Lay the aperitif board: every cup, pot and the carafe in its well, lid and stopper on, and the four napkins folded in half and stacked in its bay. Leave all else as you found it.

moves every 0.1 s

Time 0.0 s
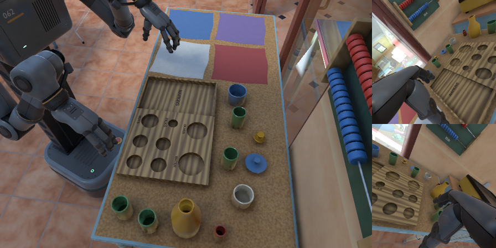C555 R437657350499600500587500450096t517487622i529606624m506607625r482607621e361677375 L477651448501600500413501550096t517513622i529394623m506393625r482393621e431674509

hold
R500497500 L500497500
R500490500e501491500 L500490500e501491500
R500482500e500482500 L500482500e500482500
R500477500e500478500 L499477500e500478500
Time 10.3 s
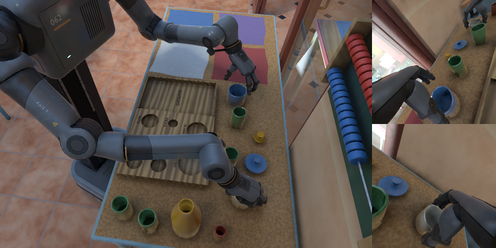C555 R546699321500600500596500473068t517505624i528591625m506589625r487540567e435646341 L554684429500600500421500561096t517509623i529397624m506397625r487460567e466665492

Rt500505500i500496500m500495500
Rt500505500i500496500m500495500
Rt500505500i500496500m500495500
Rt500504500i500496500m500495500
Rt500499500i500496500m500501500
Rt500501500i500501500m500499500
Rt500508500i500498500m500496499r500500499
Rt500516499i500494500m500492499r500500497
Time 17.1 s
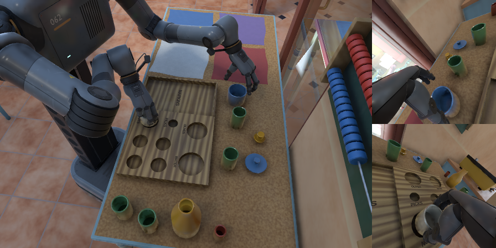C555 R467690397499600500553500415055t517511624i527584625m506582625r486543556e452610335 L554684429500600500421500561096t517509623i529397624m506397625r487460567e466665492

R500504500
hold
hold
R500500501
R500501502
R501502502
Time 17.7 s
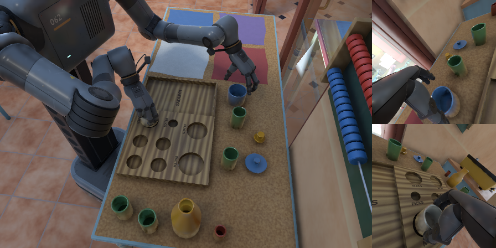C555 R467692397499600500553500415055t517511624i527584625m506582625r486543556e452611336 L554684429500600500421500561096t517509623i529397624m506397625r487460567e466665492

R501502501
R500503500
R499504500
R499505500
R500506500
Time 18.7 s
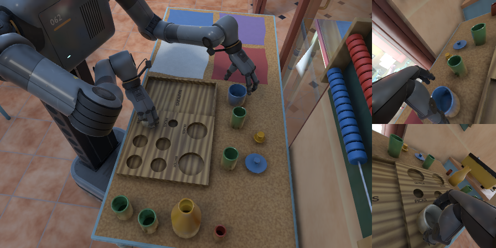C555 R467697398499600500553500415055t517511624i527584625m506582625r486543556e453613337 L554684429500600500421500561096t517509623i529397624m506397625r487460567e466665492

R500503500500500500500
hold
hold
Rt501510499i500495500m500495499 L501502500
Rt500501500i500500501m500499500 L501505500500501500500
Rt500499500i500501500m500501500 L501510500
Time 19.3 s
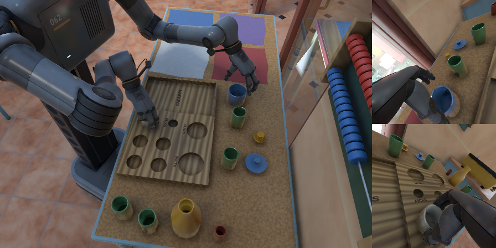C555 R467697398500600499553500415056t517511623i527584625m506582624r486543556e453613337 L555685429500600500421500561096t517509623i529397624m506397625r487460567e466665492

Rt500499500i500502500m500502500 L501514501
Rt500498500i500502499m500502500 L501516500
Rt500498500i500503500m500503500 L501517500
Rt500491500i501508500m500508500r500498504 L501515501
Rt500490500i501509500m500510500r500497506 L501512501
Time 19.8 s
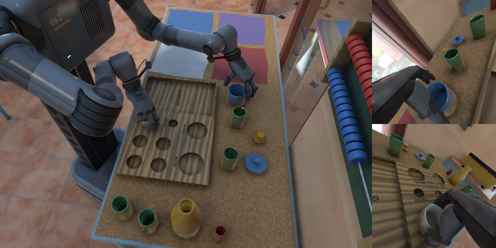C555 R467697397499600500553500415067t516506624i527590625m506588625r486542557e453614338 L555693430500600500421500562096t517509623i529397624m506397625r487460567e464665492

Ri500505500r500498508 L501507500499500500500
L500504500
Rr500500504 L500502501
hold
Rr500500502 L500500500
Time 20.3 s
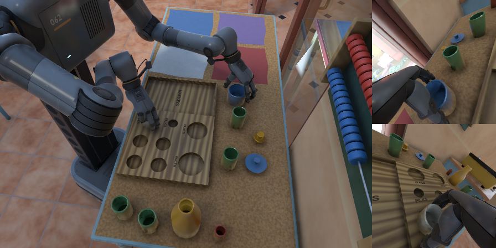C555 R467697398499600500553500415080t516498623i528595625m506595625r487540566e453613338 L556696430500600499421500562096t517509623i529397624m506397625r487460567e463666492

hold
Lt500495501i500504501m500502500
R500497500 Lt500493501i499506501m500504500
R499492500 Lt500494500m500505500
R499486500 Lt500496500i500503500m500505500
R500481499 Lt500497500i500503500m500505500
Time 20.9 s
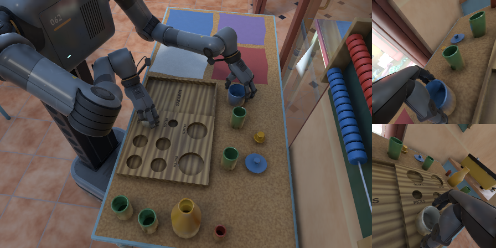C555 R467693397499600500553500415081t516498623i528595625m506595625r487540567e453612337 L556696430500600499421500562081t517502624i528404625m506403625r487460567e463666492

R503475497 Lt500496500m500505500
R508471493500498500500 Lt500496500i500503500m500505500
R518475484500495500500e494472484 Lt500496500m500505500
R526483476500492500500 Lt500496500i500502500m500505500
R531488471500491500500 Lt500501500i500502500m500505500
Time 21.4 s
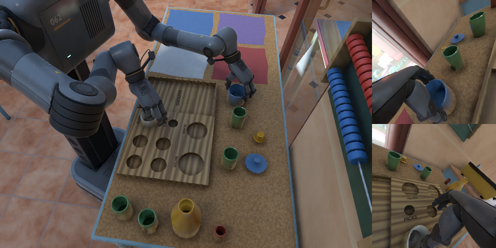C555 R476681389499600500560500420081t516498623i528595625m506595625r487540567e450600328 L555696430500600499421500562071t517497624i528408625m506411625r487460567e463666492

R532491470500491500500 Lm500505500
R533491470500491500500e482476479 Li500502500m500499500
R532491470500490499500e481477481 Li500502500m500499500
R530490469500490499500e479482482
R528489467500491500500e477483481 Li500502500
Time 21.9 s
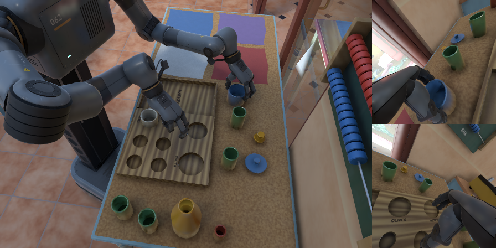C555 R493676373500600500574500433081t516498623i528595625m506595625r487540567e439589317 L556696430500600499421500562071t517499624i527410625m506411625r487460567e463666492

R524487464500491500500e476483484 Li500502500
R520485462500491499500 Li500503500
R514483462501491499500 Lt500494501i500501500m500503500r500500499
R510481461500491500500 Lt500487500i500504500m500507499r500500497
R505481460500492500500 Lt500481500i500507500m500509499
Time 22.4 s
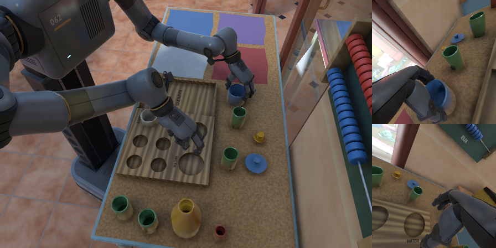C555 R502668354500600500584500445081t516498623i528595625m506595625r487540567e423580308 L556696430500600499421500562068t517497624i527411625m506413625r487460566e463666492

R503481459500492500500e465485489 Lr500500497
R501480459500492500500e466486492 Lt501482500i499509500m500510499r500500497
R501479460500492500500e467487494 Lr500500497
R501480460500492500500e470489496 Lt502482499r500500497
R501481459500493500500e472491497 Lr500500497
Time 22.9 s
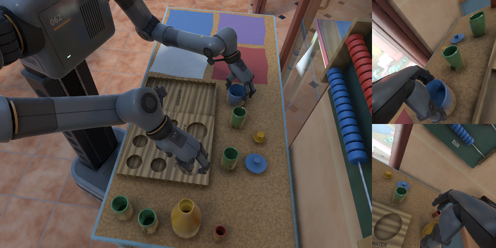C555 R503656329500600500592500460081t516498623i528595625m506595625r487540567e405573304 L556696430500600499421500562066t517495624i527412625m506413625r487460560e463666492

R501484458500493500500e475493498
R500488458500493500500e480496499 Lr500499498
R499493460500494500500e486497500
R498498463500495500500e490498500
R498506471500497500500 Lr500499499
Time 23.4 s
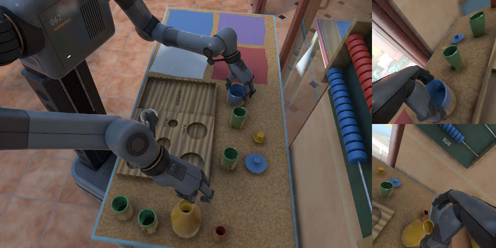C555 R502652308500600500596500471081t516498623i528595625m506595625r487540567e395571304 L556696430500600499421500562066t517495624i527412625m506413625r487459558e463666492

R499513479500498500500
R499517488
R499516495
R500511499
R500507501
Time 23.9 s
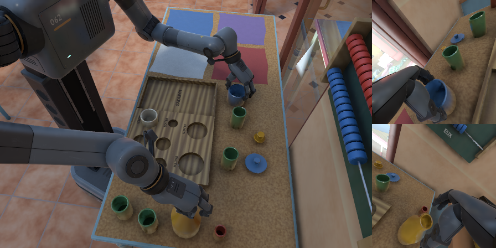C555 R502660303500600500596500472081t516498623i528595625m506595625r487540567e396574303 L556696430500600499421500562066t517495624i527412625m506413625r487458557e463666492

R500503501
hold
hold
L500496500
L500492500
L500487500
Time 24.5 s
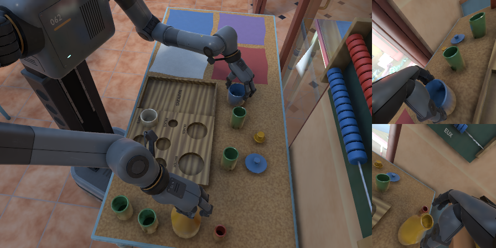C555 R502660303500600500596500472081t516498623i528595625m506595625r487540567e396574303 L556694430500600500421500562066t517495624i527412625m506413625r487458557e463665492

L499482500
L497474499
L494471497
L485474492500501500500
L475480487
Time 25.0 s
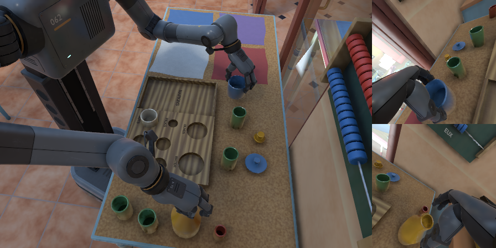C555 R502660303500600500596500472081t516498623i528595625m506595625r487540567e396574303 L552682428500600499422500562066t517495624i527412625m506413625r487458557e465665492

L469488484501501500500
R499500500 L467494483
L467498482500501500500
L468498480500502500500
L470499478
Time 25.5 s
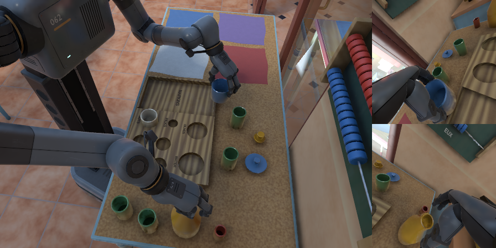C555 R502660303500600500596500472081t516498623i528595625m506595625r487540567e396574303 L535679419501600500423500564066t517495624i527412625m506413625r487458557e458667491

R500500500 L472499475500502501500
L475500471
L478500469500502500500
L481500468500502500500
L483500467500502501500
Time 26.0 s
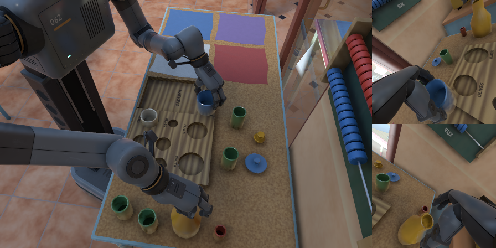C555 R502660303500600500596500472081t516498623i528595625m506595625r487540567e396574303 L521679403500600500425500566066t517495624i527412625m506414625r487458557e456669485

L484501468500502501500
L486503470499502500500
L489508476
L491512484500501500500
L494514490
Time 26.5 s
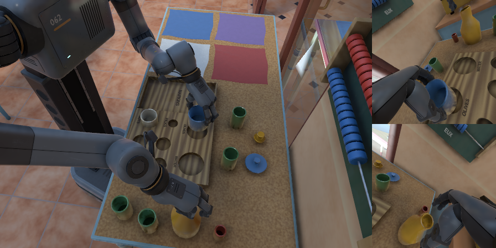C555 R502660303500600500596500472081t516498623i528595625m506595625r487540567e396574303 L515682389500600500427500568066t517495624i527412625m506414625r487458557e457670477

L498513495
L499510499
L499506501
L500503501
hold
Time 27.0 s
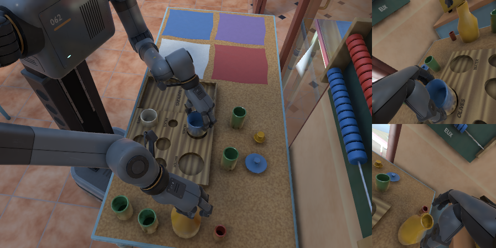C555 R502660303500600500596500472081t516498623i528595625m506595625r487540567e396574303 L514687387500600500427500568066t517495624i527412625m506414625r487458557e456670478

hold
hold
L500500499
L500501498
L500502498
L501503499
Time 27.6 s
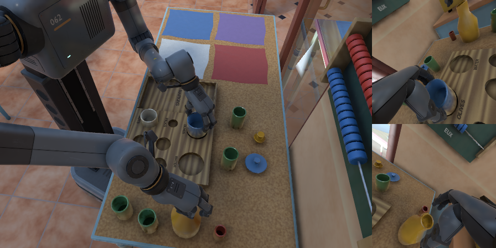C555 R502660303500600500596500472081t516498623i528595625m506595625r487540567e396574303 L514688387500600500427500568066t517495624i527412625m506414625r487458557e456670477

L500504500
L500504501
L500505501
L500506500
L500507500
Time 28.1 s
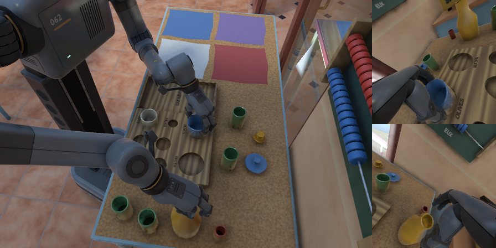C555 R502660303500600500596500472081t516498623i528595625m506595625r487540567e396574303 L514691387500600500427499568066t517495624i527412625m506414625r487458557e455671478

L500506500
L500505500
L499503500
L499502500
hold
L500501500
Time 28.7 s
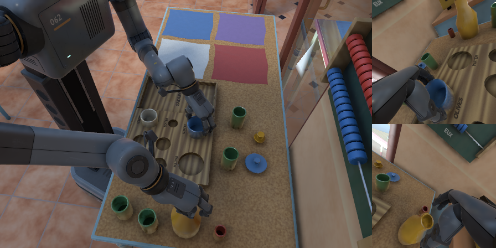C555 R502660303500600500596500472081t516498623i528595625m506595625r487540567e396574303 L514693387500600500427500568066t517495624i527412625m506414625r487458557e454671479

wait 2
L500502500t500491500i500505500m500504499
Lt500499500i500501500m500501500
Lt500501500i500499500m500499500
Lt500501500i500498500m500498500
Lt500502500i500498500m500498500
Lt500502500i500497500m500497500
Lt500508500i501492500m500490500r500501503
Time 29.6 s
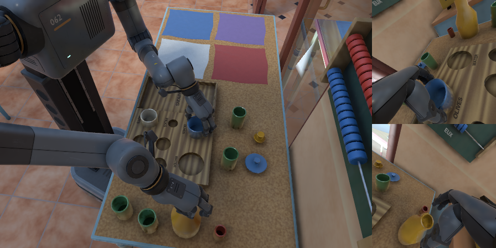C555 R502660303500600500596500472081t516498623i528595625m506595625r487540567e396574303 L514694387500600500427500568072t517498624i528409625m506411625r487458557e454671479

Lt500507500i501494500r500501505
Lt500504500i500496500r500502506
Lr500501506
hold
hold
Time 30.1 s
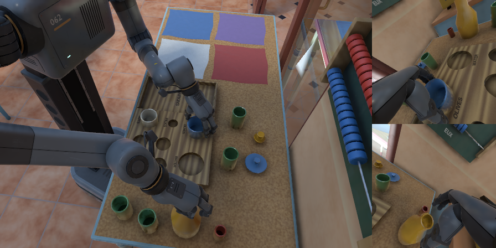C555 R502660303500600500596500472081t516498623i528595625m506595625r487540567e396574303 L514694387500600500427500568086t517505624i528402625m506402625r487460565e454671479

L500496500r500500501
L500493500
L500488500
L500482500
L501476500
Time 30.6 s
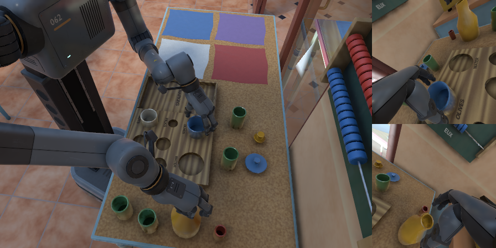C555 R502660303500600500596500472081t516498623i528595625m506595625r487540567e396574303 L514689387500600500427500568086t517505624i528402625m506402625r487460566e456670478

L502472498
L506469492500501500500
L512468485500503500500e528494481
L519476477500504500500e538489482
L524485472500504500500e536486479
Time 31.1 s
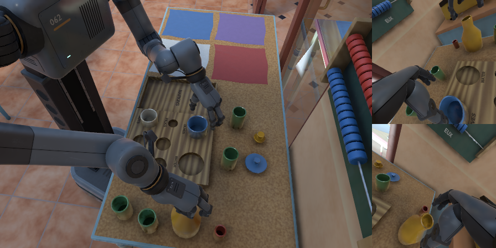C555 R502660303500600500596500472081t516498623i528595625m506595625r487540567e396574303 L519674381500600500429500571086t517505624i528402625m506402625r487460566e468668469

L527491469500504500500
L527494468500505500500
L526496468499505499500e528483479
L525497469499505499500e530480485
L523501473499504500500e523482485
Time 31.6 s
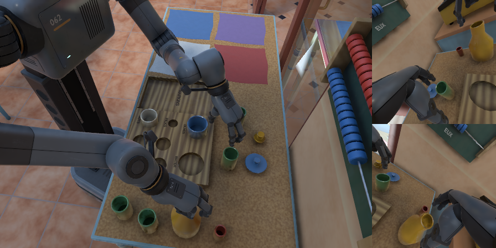C555 R502660303500600500596500472081t516498623i528595625m506595625r487540567e396574303 L533670363500600501436499577086t517505624i528402625m506402625r487460566e484658457

L520506477499504500500
L514513483
L509518490499501499500
L504518495499501499500
L502515498
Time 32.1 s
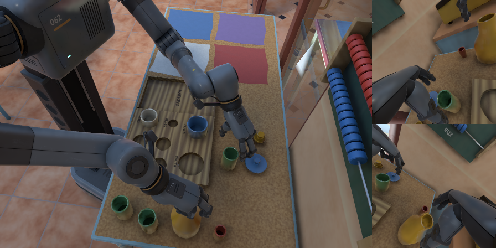C555 R502660303500600500596500472081t516498623i528595625m506595625r487540567e396574303 L540677355500600500440500580086t517505624i528402625m506402625r487460566e487654451

L500511500
L500507500
L500504500
hold
hold
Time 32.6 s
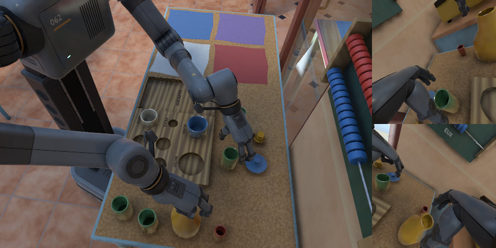C555 R502660303500600500596500472081t516498623i528595625m506595625r487540567e396574303 L540680354500600500440500580086t517505624i528402625m506402625r487460566e486655452

hold
R500502500t500505500i500497500m500495500 L500502501t500495500i500504500m500505500
R500505500 L500505500
R501509500500499500500t500505500i500497500m500495500 L500509500t500496500i500503500m500505500
R501512500t500505500i500497500m500496500 L499512500t500497500i500503500m500503500
R501515500i500497500 L499515500i500501500
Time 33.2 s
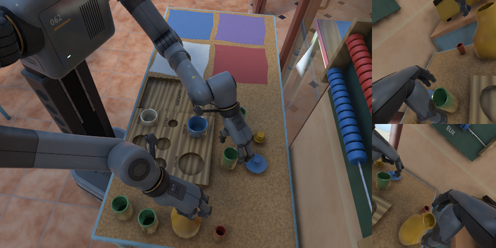C555 R502664303500600500596500473069t516504624i528591625m506589625r487540567e398576302 L540684355500600500440500580076t517499624i528407625m506408625r487460566e486656452

R501516500i500497500 L499517499t500492501i500503500m500504500r500499499e502499504
R501513501t500502500i500501500m500499500 L499515500t500501500i500499500m500501500r500500501e503499504
R500510500t501508500i500498500m500496500r500500498 L500511501500500500500t500494500i500502500m500503500r500500499
R500507500t500501500i500501500m500499500r500500499 L500508500t500502499i500501500m500499500r500500501
R500504500t500498500i500498500m500501500r500500501 L500504499t500498500m500501500r500499500
